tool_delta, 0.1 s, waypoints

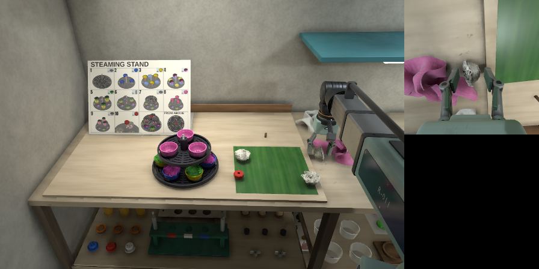R 403 625 835, 0 100 0, -99 -1 15, 53. Base. Camera 1456, -1 55 84, 100 3 0

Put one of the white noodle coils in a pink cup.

R500500502500499499500 B500500500
